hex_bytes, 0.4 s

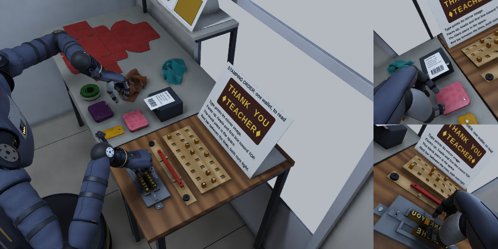R -155 996 707, 10 99 5, 88 -11 47, 11, tips 16 29 125, 16 64 126, 7 44 65, -10 41 58, -22 41 52. L -265 918 1001, 12 97 -21, -87 0 -50, 11, tips 15 -28 124, 15 -65 125, 6 -44 74, -10 -40 66, -22 -39 59. Camera 1061, 0 73 68, 100 0 0

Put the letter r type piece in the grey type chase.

5B9B8F8467E380C7E4E2E7F37FB8008008008008017FD83080280482C80A7F582E800800800800800800E1F800800800800800800800800800800800800800800800
